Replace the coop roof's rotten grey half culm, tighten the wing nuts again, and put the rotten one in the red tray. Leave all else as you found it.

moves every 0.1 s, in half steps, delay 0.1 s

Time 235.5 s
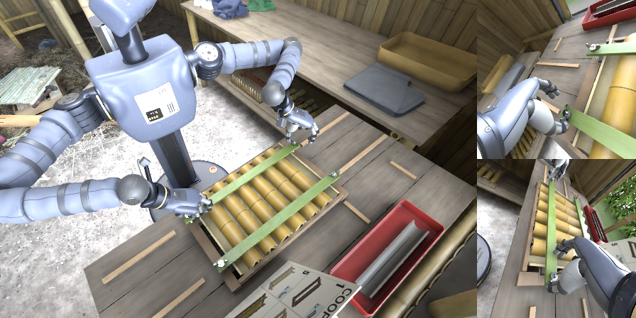C552 R453673337500600500597500525062t512507624i524584625m506584625r490540566l478539559e352614313 L543672405500600500400500502062t514493624i524416626m506416625r490460566l479461559e540630483

Rt505502500 Lt499495500
hold
Rt504503500 Lt500495500
hold
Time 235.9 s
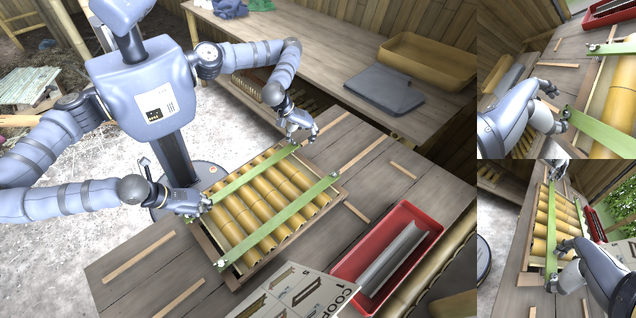C552 R453673337500600500597500525062t515507624i524584625m506584625r490540566l478539559e353614313 L543672405500600500400500502061t514492624i524416626m506416625r490460566l479461559e540630483

Rt503504500
hold
Rt502505500 Lt501495500
Rt502505501
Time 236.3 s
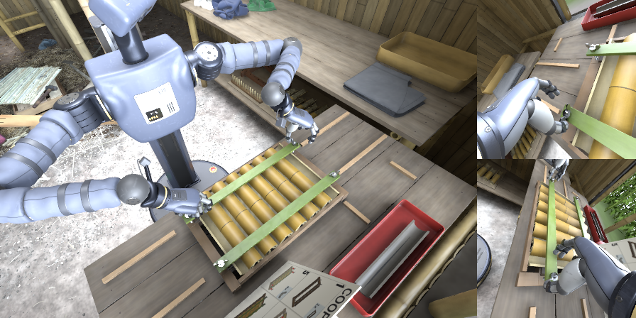C552 R453673337500600500597500525061t516507624i524584625m506584625r490540566l478539559e352614313 L543672405500600500400500502060t514491624i524416626m506416625r490460566l479461559e540630483

hold
Rt501505500
Rt501505500 Lt501495499
Lt501494499
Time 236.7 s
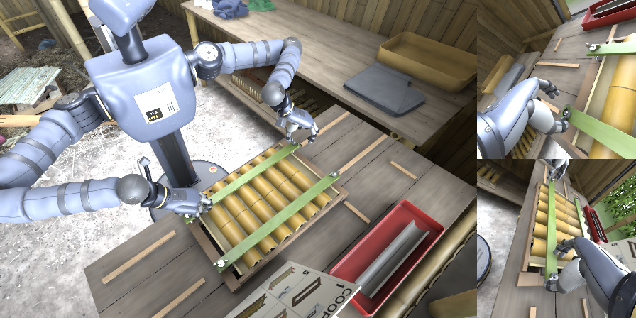C552 R453672337500600500597500525060t516509625i524584625m506584625r490540566l478539559e352614313 L543672405500600500400500502060t515491624i524416626m506416625r490460566l479461559e540630483

Rt500504500
R498498498500504500500t499501500i500495500m500493500 L498500498500496500500t500498500i500507500m500508500
R490498494500510500500t499500500m500490500 L487498497500488500500t499495501i500501500m500502500
R483498489500514500500i500495500m500495500 L478498493500482500500t500485499i500505500m500505499r500500498l500500499
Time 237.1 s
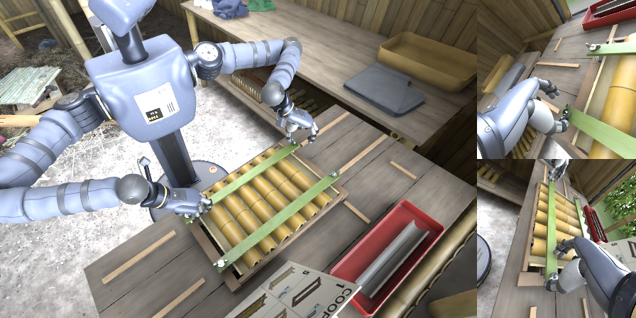C552 R452672337500600500597500524058t516510625i524582625m506582625r490540566l478539559e352614313 L543672405500600500400500501056t516489624i524418626m506418626r490460566l479461559e540630483

R478498486500514500500i500495500m500496500 L474498492500480500500t502471494i499512498m500512496r500500497l500500497e511504459
R483498487500512500500i500488500m500491500 L478498495500484500500t502473494i499514498m500514497r500500497l501500497e509490469
R491498496t500501500i500494500m500496500 L489498498500492500500t499504501i500503500m500503501r500500502l500500502e505488485
Rt500512499i499497499m500497499r500500499l501500499 Lt498516504i501501501m500500503l500500503e501498496
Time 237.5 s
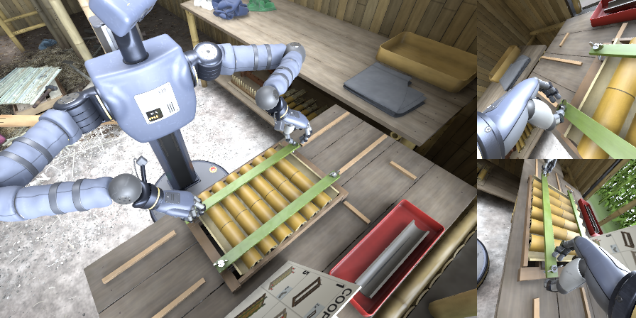C552 R449672334500600500599500515049t515510625i524574625m506573625r490540566l478539559e347613314 L538672403501600500401500488019t517464620i523430624m506431623r490460563l479461557e542631475

Rt500503500i500497500m500498500r499500500l501500500 Li501501501m500501502
Rt500508500i500496500m500496500r500500501 Li500504500m500504500
R500500498t500512500r500500501 Li500504500m500504500
Rt500513498i499496499m500496499r500500499 Lt501484497i499505499m500505498r500500499l500500499
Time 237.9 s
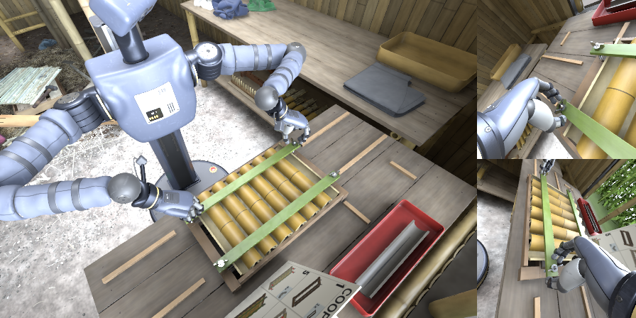C552 R449672334500600500599500514037t515516624i524568625m506568625r490540566l479539559e347613314 L538672403500600500401500487033t515480624i524432625m506432625r490460566l479461560e542631475

Rt500502500i500499500m500499500r500500499 Lt500496500i500501500m500501500r499500500l501500500
Rt500501500 L500500500t500496501
Rt501514497i499494499m500494498r500500499l500501499 Lt501495500i500502500m500503500r500500499l500500499
Rt500501500i500500501m500500501r500500501l500501500 Lt502480494i499510498m499510497r500500497l500500498
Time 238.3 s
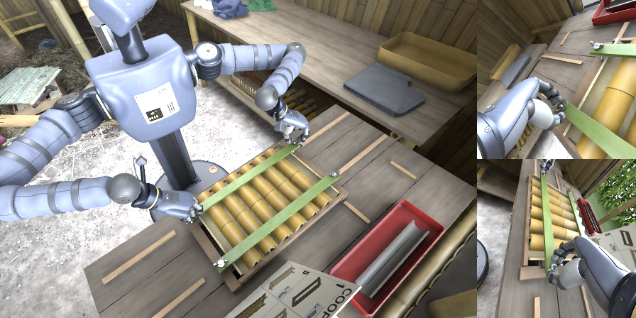C552 R449672334500600500599500514025t515525624i524566625m506566625r490540566l479539559e347613314 L538672403500600500401500487024t515473624i523435625m506435625r490460566l479461560e542631475

Rt500505499i500497499m500497499r500501500 Lt500501500i500500501m500499501r501500500l500500501
R500500500500512500500t500496502i501503501m500502501r500500501l500500501 L500500500500510500500i501496501l500500501
R500500500500532502500t500497501i500502500 L502502500500532500500t500510503i501495501r500500502
R500500500500548502500m501503501 L502500502500550500500t500504501i500498500m500498500
